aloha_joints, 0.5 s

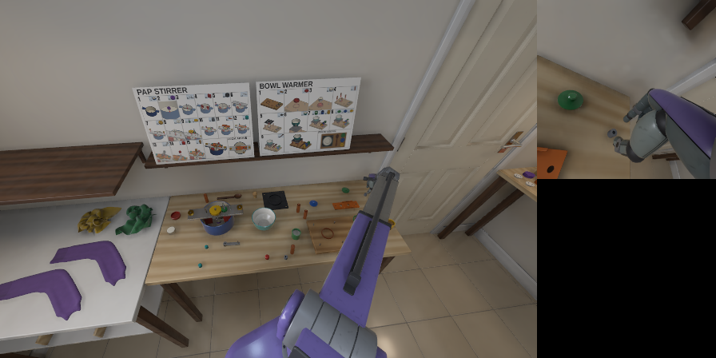R joints 61 79 286 18 -45 -30, 512 -717 61, 0 0 -100, 77 -63 0, 14, tips 15 25 122, 15 70 123, 6 36 87, -8 31 78, -18 32 70. Torso joints 708. Base. Camera 30 133 893, 66 -31 -69, -43 -90 0
[1.062, 1.379, 0.286, 0.313, -0.793, -0.528, 0.15, 0.015, 0.025, 0.122, 0.015, 0.070, 0.123, 0.006, 0.036, 0.087, -0.008, 0.031, 0.078, -0.018, 0.032, 0.070, 0.708, 0.000, 0.000, 0.000]

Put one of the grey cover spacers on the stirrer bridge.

[1.066, 1.323, 0.298, 0.348, -0.740, -0.570, 0.15, 0.015, 0.024, 0.122, 0.015, 0.071, 0.123, 0.006, 0.036, 0.086, -0.008, 0.031, 0.077, -0.018, 0.032, 0.071, 0.708, 0.000, 0.000, 0.000]
